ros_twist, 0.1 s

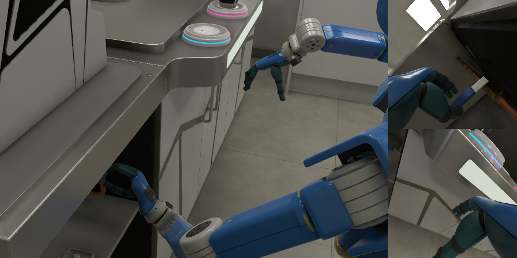R 510 -322 762, 0 0 -100, 100 0 0, 96, tips 15 -12 123, 21 106 124, 4 106 125. L 713 147 619, 96 29 -1, -1 0 -100, 27, tips 15 -28 123, 22 -70 125, 4 -70 125. Base. Camera -17 948 1372, 45 -75 -48, -84 -54 6

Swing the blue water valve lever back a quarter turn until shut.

right_twist: {linear: {x: 0.000, y: 0.000, z: 0.000}, angular: {x: 0.00, y: 0.00, z: 0.00}}
right_gripper: {position: 0.096}
right_thumb: {thumb_x: 0.000, thumb_y: 0.000, thumb_z: 0.000}
right_index: {index_x: 0.000, index_y: 0.000, index_z: 0.000}
right_middle: {middle_x: 0.000, middle_y: 0.000, middle_z: 0.000}
left_twist: {linear: {x: -0.123, y: -0.037, z: -0.001}, angular: {x: -0.07, y: 0.16, z: -0.26}}
left_gripper: {position: 0.035}
left_thumb: {thumb_x: 0.000, thumb_y: 0.000, thumb_z: 0.000}
left_index: {index_x: -0.009, index_y: 0.011, index_z: 0.001}
left_middle: {middle_x: 0.000, middle_y: 0.000, middle_z: 0.000}
cmd_vel: {linear: {x: 0.000, y: 0.000}, angular: {z: 0.00}}
